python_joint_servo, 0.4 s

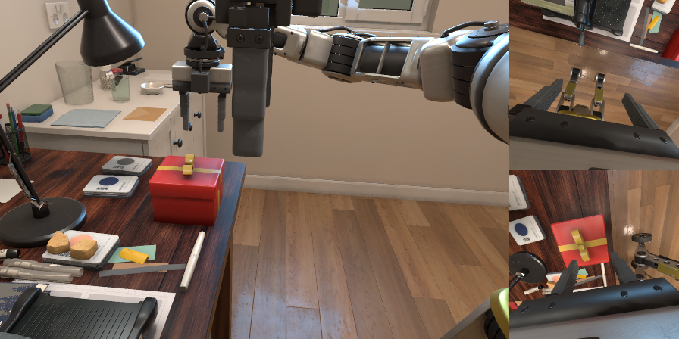R joints 71 63 -57 82 -101 104 -79, 473 -429 208, 1 0 -100, -100 -6 -1, 60. L joints 119 13 -84 96 -60 98 -94, 341 -11 372, 0 0 -100, 0 -100 0, 110. Torso joints 380. Camera 322 288 467, 5 -90 -44, -100 -8 4
right.servo_j([1.243, 1.099, -0.986, 1.424, -1.771, 1.822, -1.378])
right.gripper.move(0.060)
left.servo_j([2.077, 0.232, -1.471, 1.676, -1.052, 1.718, -1.633])
left.gripper.move(0.110)
torso.move(0.380)

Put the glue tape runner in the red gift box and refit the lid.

finish()
